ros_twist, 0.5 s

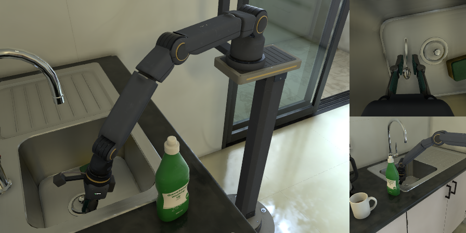R 721 161 743, 34 -4 -94, -12 -99 0, 22. Camera 742 760 1473, -35 -72 -59, -90 44 -1

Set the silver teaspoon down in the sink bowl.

twist: {linear: {x: -0.006, y: -0.026, z: 0.212}, angular: {x: 0.01, y: -0.01, z: 0.00}}
gripper: {position: 0.056}
